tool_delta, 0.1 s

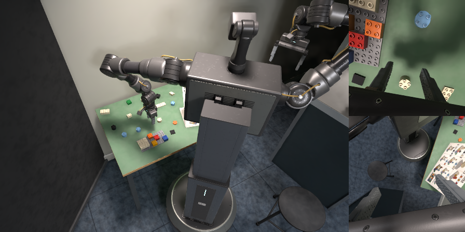R 515 645 884, -12 98 -18, -84 0 55, 110. L -144 1211 1008, 0 100 0, -52 0 85, 54. Base. Camera 2022, 1 76 65, 100 -1 0

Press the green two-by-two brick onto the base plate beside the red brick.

R500500500 L507552500500500499500 B500500500
